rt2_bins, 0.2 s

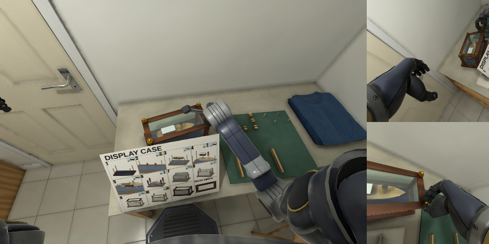R 479 -178 980, 0 0 -100, 94 -35 0, 6, tips 13 36 123, 24 57 124, 6 57 123, -10 42 57, -22 41 52. L 375 413 1259, 18 -11 -98, -85 49 -21, 66, tips 15 -6 125, 21 -87 125, 4 -87 125, -12 -88 122, -27 -89 109. Base. Head -9 56. Camera 99 -8 1577, 55 -8 -83, -15 -99 0

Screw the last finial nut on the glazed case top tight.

0 129 128 133 126 128 96 255 126 118 132 129 132 130 128 130 128 129 127 130 128 128 130 129 128 128 128 128 128 80 128 128 128 128 128 128 128 128 128 128 128 128 128 128 128 128 128 128 128 128
